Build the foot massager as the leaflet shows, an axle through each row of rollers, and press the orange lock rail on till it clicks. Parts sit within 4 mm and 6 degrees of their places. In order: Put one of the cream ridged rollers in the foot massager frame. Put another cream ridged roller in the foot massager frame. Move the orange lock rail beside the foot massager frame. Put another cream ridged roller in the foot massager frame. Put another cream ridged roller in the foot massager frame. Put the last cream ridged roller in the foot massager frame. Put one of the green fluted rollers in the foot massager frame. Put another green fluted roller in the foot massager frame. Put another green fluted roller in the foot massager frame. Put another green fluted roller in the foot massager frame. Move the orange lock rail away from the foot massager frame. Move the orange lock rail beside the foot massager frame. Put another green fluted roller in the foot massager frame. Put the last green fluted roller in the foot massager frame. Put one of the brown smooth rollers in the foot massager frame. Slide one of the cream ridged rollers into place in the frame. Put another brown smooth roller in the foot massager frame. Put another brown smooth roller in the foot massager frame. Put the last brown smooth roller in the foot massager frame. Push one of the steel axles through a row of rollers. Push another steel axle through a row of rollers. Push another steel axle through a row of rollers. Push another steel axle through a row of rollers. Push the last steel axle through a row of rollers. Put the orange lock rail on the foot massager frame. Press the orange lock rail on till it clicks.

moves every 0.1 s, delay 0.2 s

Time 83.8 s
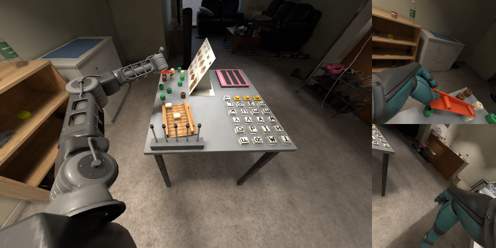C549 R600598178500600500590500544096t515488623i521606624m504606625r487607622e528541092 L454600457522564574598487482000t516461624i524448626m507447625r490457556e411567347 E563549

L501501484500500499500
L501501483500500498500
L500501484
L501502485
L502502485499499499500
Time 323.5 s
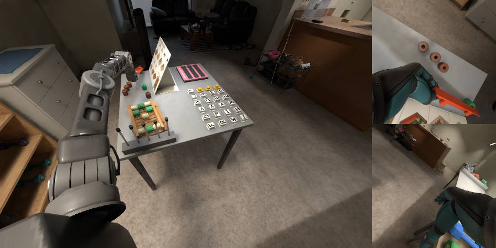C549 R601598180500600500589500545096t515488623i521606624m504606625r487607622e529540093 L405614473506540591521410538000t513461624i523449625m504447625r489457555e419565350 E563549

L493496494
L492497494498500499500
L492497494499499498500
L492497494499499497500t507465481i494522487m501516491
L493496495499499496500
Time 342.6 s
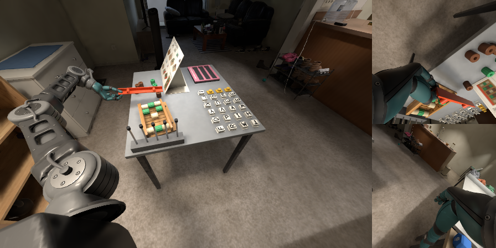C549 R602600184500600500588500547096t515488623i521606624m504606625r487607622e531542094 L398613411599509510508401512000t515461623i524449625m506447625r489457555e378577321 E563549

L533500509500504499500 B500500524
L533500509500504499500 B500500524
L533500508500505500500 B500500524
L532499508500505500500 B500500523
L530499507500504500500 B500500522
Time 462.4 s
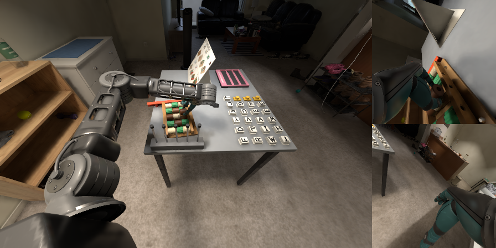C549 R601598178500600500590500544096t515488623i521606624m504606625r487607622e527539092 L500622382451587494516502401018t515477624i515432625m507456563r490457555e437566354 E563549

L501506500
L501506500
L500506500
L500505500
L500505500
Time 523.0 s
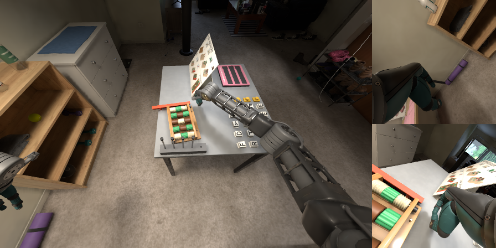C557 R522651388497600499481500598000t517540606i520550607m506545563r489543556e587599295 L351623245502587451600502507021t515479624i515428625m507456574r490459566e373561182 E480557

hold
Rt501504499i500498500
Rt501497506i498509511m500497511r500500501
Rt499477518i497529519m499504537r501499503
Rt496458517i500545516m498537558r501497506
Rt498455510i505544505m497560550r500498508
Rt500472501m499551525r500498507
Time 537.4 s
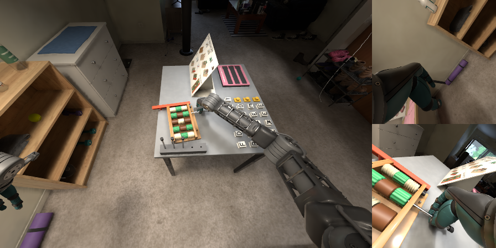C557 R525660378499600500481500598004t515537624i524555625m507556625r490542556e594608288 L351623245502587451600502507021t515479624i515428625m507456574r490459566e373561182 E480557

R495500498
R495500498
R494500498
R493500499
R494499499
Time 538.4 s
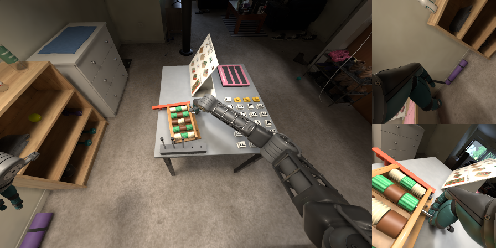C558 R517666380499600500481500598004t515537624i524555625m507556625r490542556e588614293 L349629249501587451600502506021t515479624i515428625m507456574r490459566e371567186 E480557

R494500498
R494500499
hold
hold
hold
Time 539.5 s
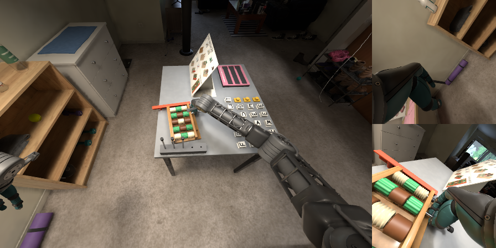C558 R515666380499600500481500598007t515535624i524557626m507557625r490542556e587614293 L349629249501587451600502506021t515479624i515428625m507456574r490459566e371567186 E480557

Rt500497500i500504500r500499505
Rr500499506
R502500500t500499500i500502500m500502500r500499505
R507500501
R514500502t500497500i500503500m500503500r500500502
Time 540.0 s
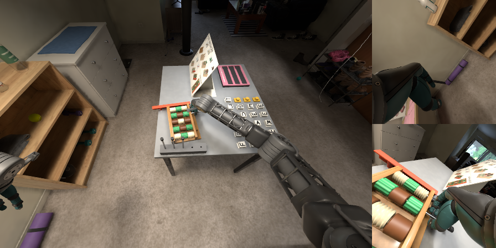C558 R515666380499600500481500598018t515530624i524563626m507563625r490540563e587614293 L349629249501587451600502506021t515479624i515428625m507456574r490459566e371567186 E480557

R521500503
R525500504r500500501
R527500505
R526500505
R525500505
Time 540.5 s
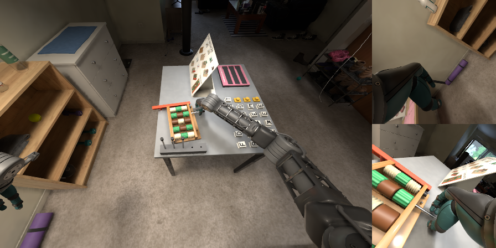C558 R524666381499600500481500598024t515527624i524566626m507567625r490540566e592614292 L349629249501587451600502506021t515479624i515428625m507456574r490459566e371567186 E480557

R523499505
R520500504
R515500501t500505500i500494500m500495500
R509501498
R503501496t500505500i500494500m500495500
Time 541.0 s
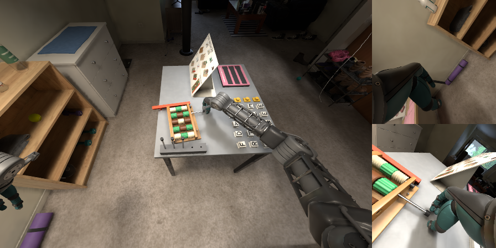C558 R536666383499600500481500598024t515527624i524566626m507567625r490540566e599612290 L349629249501587451600502506021t515479624i515428625m507456574r490459566e371567186 E480557

R500500497t500504500i500494500m500495500
Rt500504500i500494500m500495500
Rt500504500i500493500m500495500
Rt500504500i500493500m500494500
Rt500504500m500495500
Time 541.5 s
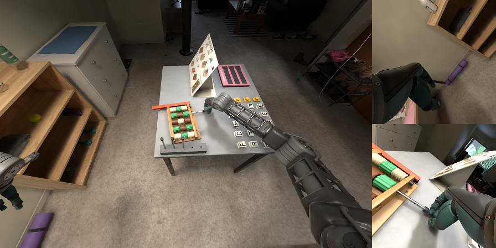C558 R537666382499600500481500598007t515535624i524556626m507558625r490540566e601612289 L349629249501587451600502506021t515479624i515428625m507456574r490459566e371567186 E480557

R499500500t500504500m500495500
R497500500t500505500
R495500500m500499500
R493500499t500505499i499497499m499497499r500500499
R493500499t501506497i499496498m499496498r500500497
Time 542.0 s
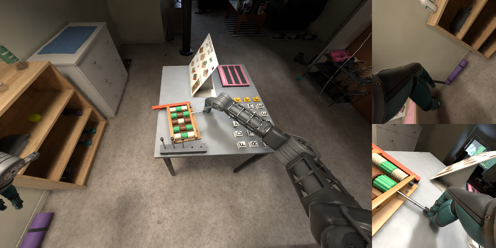C558 R537666382499600500481500598000t515540625i524551626m507551626r490540566e601612289 L349629249501587451600502506021t515479624i515428625m507456574r490459566e371567186 E480557

R493500499
R494500499t501507497m500496498r500500497
R494500499t501508498i499497499m500496498r500500497e497498503
R494500499r500500497
R494499499r500500497
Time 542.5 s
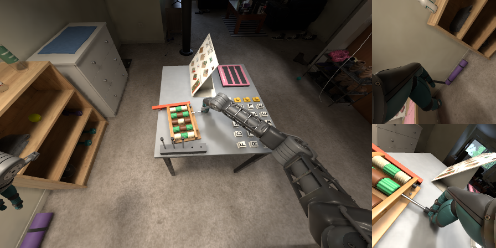C558 R533666382499600500481500598000t515542624i524549625m506550625r490540563e599613289 L349629249501587451600502506021t515479624i515428625m507456574r490459566e371567186 E480557

R494500498r500500497
R493500498
R494500498r500501498
R494500498
R494500499r500501499
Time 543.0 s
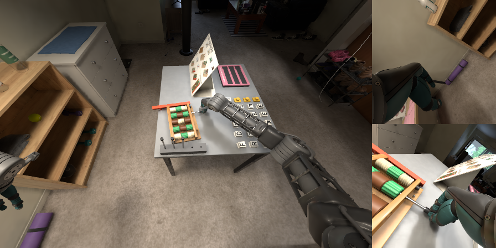C558 R530666381499600500481500598000t515542624i524550625m506550625r490540558e598613290 L349629249501587451600502506021t515479624i515428625m507456574r490459566e371567186 E480557

R494500499r500501499
R494500499r500502499
R494500499
R494500499
R493499499
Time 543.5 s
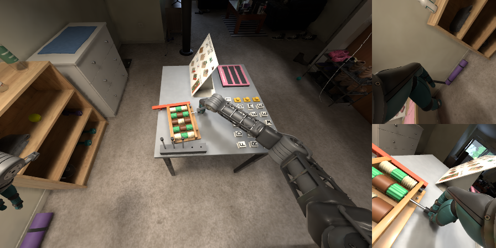C558 R527666381499600500481500598000t515542624i524550625m506550625r490543556e596613290 L349629249501587451600502506021t515479624i515428625m507456574r490459566e371567186 E480557

R493499499
R494500499
R495500499
R494500499
R494500499
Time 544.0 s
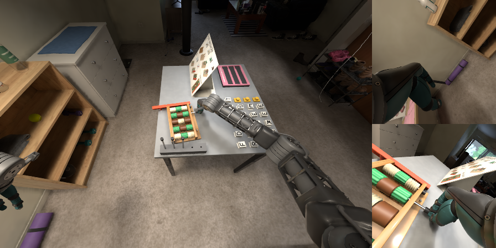C558 R524666380499600500481500598000t515542624i524550625m506550625r490543556e594614291 L349629249501587451600502506021t515479624i515428625m507456574r490459566e371567186 E480557

R494500499
R495500499
R494500499
R494500499
R494500499
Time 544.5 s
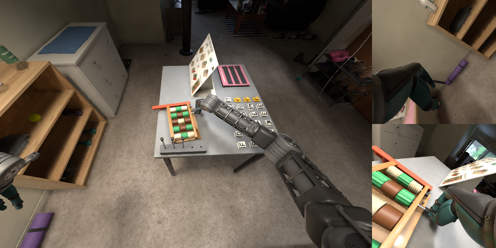C558 R522666380499600500481500598000t515542624i524550625m506550625r490543556e592614291 L349629249501587451600502506021t515479624i515428625m507456574r490459566e371567186 E480557

R494500499
R494500499
R494500499
R494500499
R495500499
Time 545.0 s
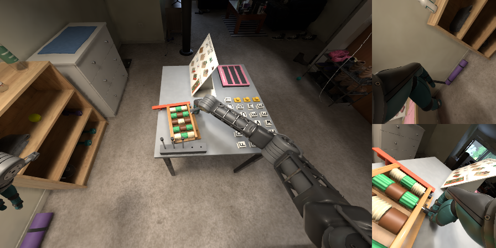C558 R518666379499600500481500598000t515542624i524550625m506550625r490543556e590615292 L349629249501587451600502506021t515479624i515428625m507456574r490459566e371567186 E480557

R495500499
R496500499
R497500499
hold
hold
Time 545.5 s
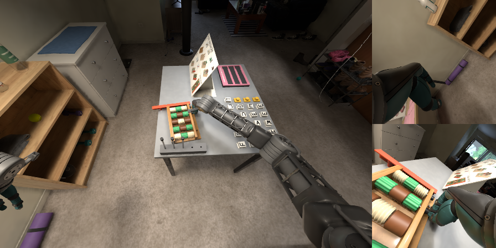C558 R516666379499600500481500598000t515542624i524550625m506550625r490543556e588615292 L349629249501587451600502506021t515479624i515428625m507456574r490459566e371567186 E480557

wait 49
R504496501t501506497
R510491502500500499500t501504498i499499499m500499499r500499502
R516486501503498498500t500496500i501506500m500506500r500499505
R519484498506495496500t500494501i501509501m500508501r500496507
R518487493509492494500t500490501i500510501m500510501r500498507
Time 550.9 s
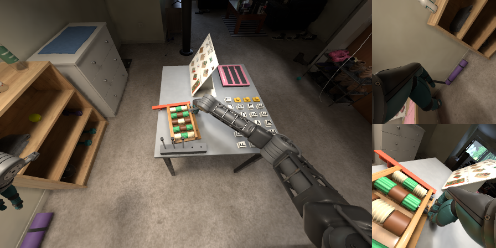C558 R518664379500600500481500598000t515542624i524550625m506550625r490543557e590614292 L349629249501587451600502506021t515479624i515428625m507456574r490459566e371567186 E480557

R515492491511490493500t500493500i499506500m500506500r500499505
R513495490512489493500t500494500i499505500m500505500e527494491
R514496491512489492500t500496500i500504500m500504500
R514495491513489492500
R513496491513489492500t500497500i500503500m500503500
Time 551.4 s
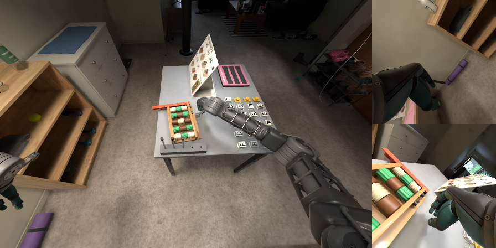C558 R527658376509598519465485593014t515532624i524561626m506561625r490540566e605611288 L349629249501587451600502506021t515479624i515428625m507456574r490459566e371567186 E480557

R513497490513489493500
R512497490512489493500t500498500m500502500
R509496488512489492500
R503495486513489492500
R497495484513489492500
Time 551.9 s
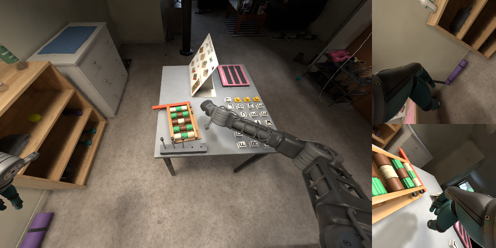C557 R535650369516590541447473580021t515529624i524565626m506565625r490540566e616603279 L351623245502587451600502507021t515479624i515428625m507456574r490459566e373561182 E480557

R493495482512489493500
R491495482512489493500
R492495482513489492500
R492496482513489492500
R492495482513489492500
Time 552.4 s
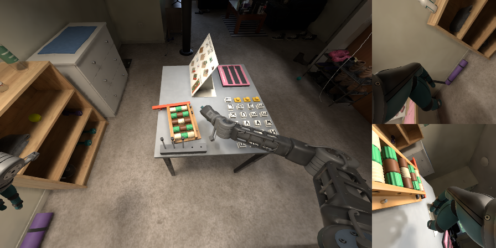C557 R533647362517576563428465561022t515528624i524565626m506566626r490540566e622602274 L351623245502587451600502507021t515479624i515428625m507456574r490459566e373561182 E480557

R493496482513489492500
R493495481513489492500
R493496481512489493500
R491496480512488493500
R490498476513489492500e506497494
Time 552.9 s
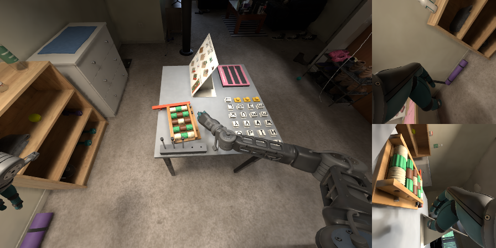C557 R529643353512557581414465537022t515528624i524565626m506566626r490540566e626602270 L351623245502587451600502507021t515479624i515428625m507456574r490459566e373561182 E480557

R489500470513489492500e506499494
R488502464513489493500
R487504460512489493500
R486504457512489493500
R485505457513489492500
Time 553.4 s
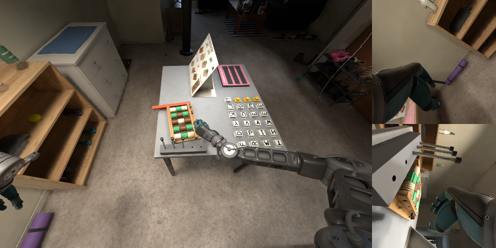C557 R523642340501536593405472511022t515528624i524565626m506566626r490540566e629601267 L351623245502587451600502507021t515479624i515428625m507456574r490459566e373561181 E480557

R486505457513490492500
R486505457512490493500
R485506458512489493500
R482507461512489493500
R477506472510491494500e490513501
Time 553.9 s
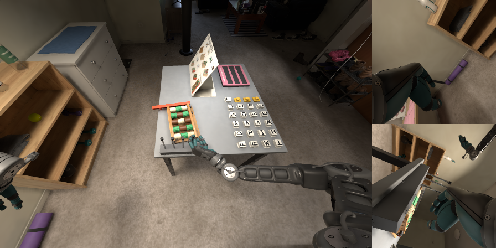C557 R516643318486516598402485489022t515528624i524565626m506566626r490540566e630605262 L351623245502587451600502507021t515479624i515428625m507456574r490459566e373561181 E480557

R472505484508493495500
R474503494506495496500
R480502496504496498500
R490501498502498499500
hold
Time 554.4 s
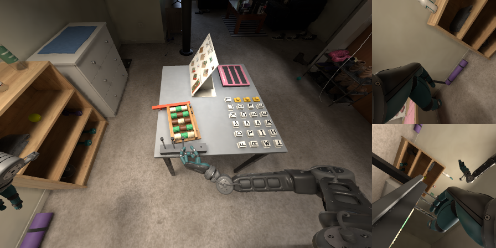C557 R503645305472501596404499473022t515528624i524565626m506566626r490540566e624613262 L351623245502587451600502507021t515479624i515428625m507456574r490459566e373561181 E480557

hold
R500500500
R499500501t500501500i500499500m500499500
R498500504
R497500509i500498500
R496500511t500505499i500496499m500497499r500500499
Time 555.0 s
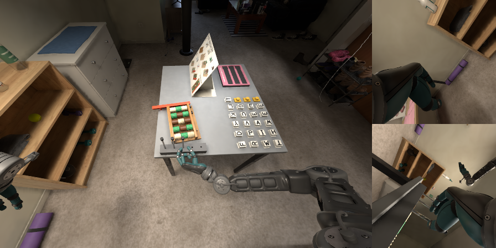C557 R501646305471500596404500471022t515528624i524565626m506565626r490540566e623614262 L351623245502587451600502507021t515479624i515428625m507456574r490459566e373561182 E480557

R496500512t500503500i500498500m500497500r500500501
R496501512t500504499i500497499m500498499r500500499
R497501512t500498500i500501500m500501500r500500501
R498501507t500499500m500499500
R499500502t500499501m500500501
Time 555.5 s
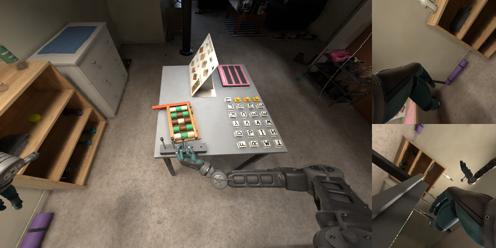C557 R499646311471500596404500471014t515533624i524561625m506562625r490540566e621614264 L351623245502587451600502507021t515479624i515428625m507456574r490459566e373561182 E480557

hold
hold
Rt500505500i500495500m500494500
Rt500506500
R501500500i500495500m500494500
Rt500505500i500495500m500494500
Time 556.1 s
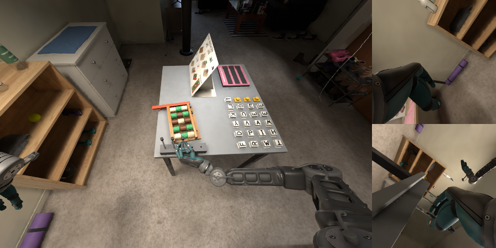C557 R498646312471500596404500471014t515532625i524562625m506561626r490540566e621614264 L351623245502587451600502507021t515479624i515428625m507456574r490459566e373561181 E480557

Rt500500499i500495500m500499499
Ri500494500
Rt500506498i499498499m500496498r500500499
Rt501512497i499497498m500494498r500500497
Rt501513497
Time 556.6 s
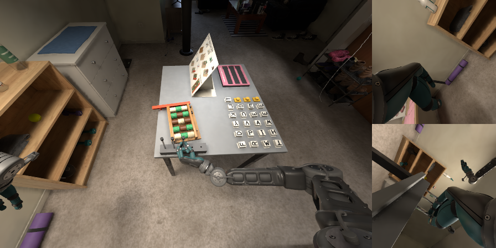C557 R499646312471500596404500471006t515535625i524555626m506556625r490540566e621614264 L351623245502587451600502507021t515479624i515428625m507456574r490459566e373561182 E480557

R500498500t501511497m499495498r500500497
R500492499i499496498r500500497
R499485499m499494497r500500497
R499481500r500500497
R500479502
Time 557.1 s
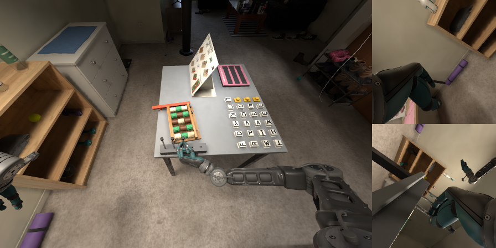C557 R499644311471500596404499471003t515537624i524556625m506555626r490540562e622613265 L351623245502587451600502507021t515479624i515428625m507456574r490459566e373561182 E480557

R501479503499501500500r500501497
R503480503498502501500e504490506
R506486507494505504500
R509493513491508506500i499496499r500501498
R511497516488510507500
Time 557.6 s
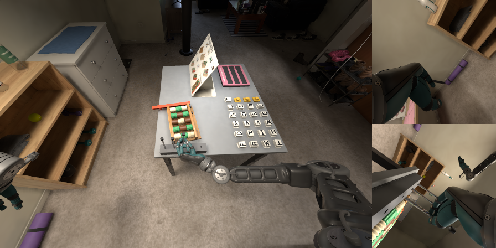C557 R499635312472501596404499472003t515537624i524556625m506555625r490541558e623610266 L351623245502587451600502507021t515479624i515428625m507456574r490459566e373561181 E480557

R513497518487511508500
R513497518487512508500r499501499
R513497518487512508500
R513497518487511508500
R514497519487511508500
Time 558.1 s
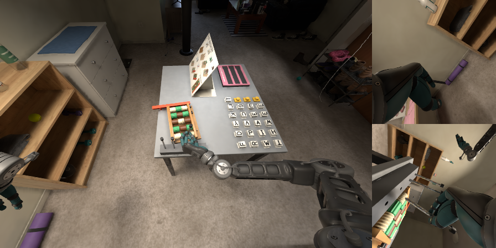C557 R506633321490521597402482494003t515537624i524556625m506555625r490542556e624609267 L351623245502587451600502507021t515479624i515428625m507456574r490459566e373561181 E480557

R515496519487511508500
R515496519487512508500
R514497519487512508500
R514497519487511507500
R514496519487511507500
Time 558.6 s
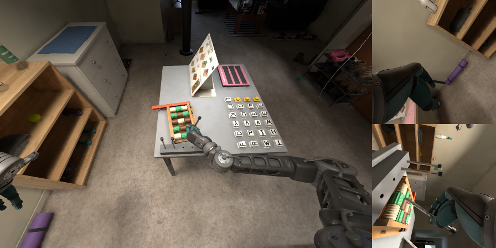C557 R514632331504542590407469519003t515537624i524556625m506555625r489543555e624607268 L351623245502587451600502507021t515479624i515428625m507456574r490459566e373561181 E480557

R515496519487512508500e500492507
R514498519487512508500
R514498520487511508500
R514501520487511508500
R513502519487511508500t500509498
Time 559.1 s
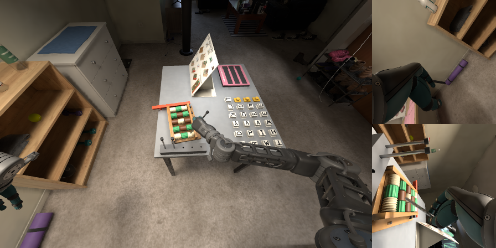C557 R521632339513561578417465542003t515537624i524556625m506555625r489543555e624605271 L351623245502587451600502507021t515479624i515428625m507456574r490459566e373561181 E480557

R512506518487511507500
R511507517488511507500
R511510517488512507500
R510511517488511508500
R510512517487511508500
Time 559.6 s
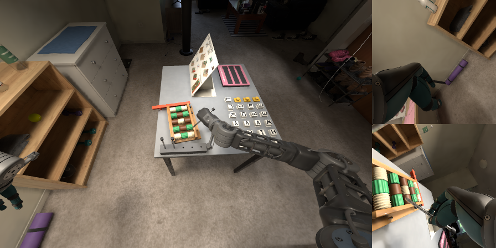C557 R527634348517579559432467565003t515537625i524556625m506554625r489543555e622604273 L351623245502587451600502507021t515479624i515428625m507456574r490459566e373561182 E480557

R510511517487511508500
R511511517487511507500
R511511517488511507500
R512512517488511507500
R511512517488511508500
